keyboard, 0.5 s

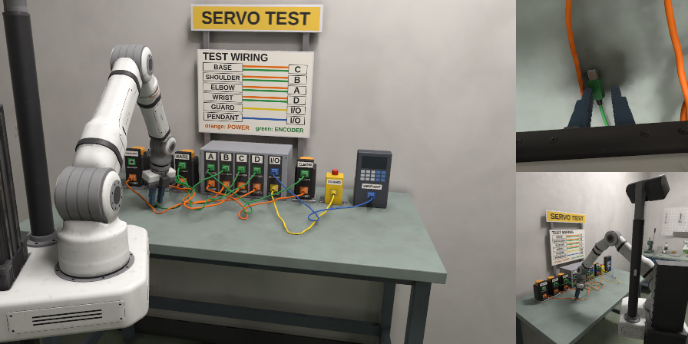R -354 530 1479, -18 97 16, 67 0 74, 24. Base. Camera 557, 1 27 96, 100 -2 0

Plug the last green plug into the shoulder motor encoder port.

> a3 r14 s1 i1 q3 j1 z6
